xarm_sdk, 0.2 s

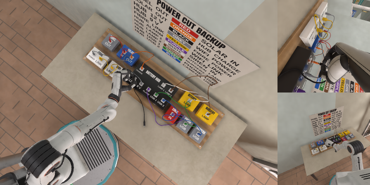R 708 245 141, 92 -6 -38, 7 100 2, 0, tips 25 53 155, 26 78 157, 9 63 92, -14 60 81, -31 59 74. Base. Camera 592 -3 1277, 7 13 -99, 86 -51 0
arm.set_servo_cartesian([708.0, 244.9, 140.7, 176.7, 67.5, 172.8])
arm.set_gripper_position(0)
arm.move_thumb(24.8, 52.6, 154.8)
arm.move_index(26.3, 78.5, 156.6)
arm.move_middle(9.3, 63.5, 91.9)
arm.move_ring(-14.3, 60.2, 81.5)
arm.move_little(-31.2, 58.7, 73.9)
base.move(0.0, 0.0, 0.0)

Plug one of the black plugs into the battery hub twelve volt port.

arm.set_servo_cartesian([707.9, 244.4, 137.1, 177.0, 67.7, 173.2])
arm.move_thumb(24.8, 56.6, 152.9)
arm.move_index(27.0, 74.4, 154.5)
arm.move_middle(9.3, 63.5, 92.1)
arm.move_ring(-14.4, 60.2, 81.4)
arm.move_little(-30.7, 58.7, 74.1)
base.move(-0.2, -0.1, 0.0)
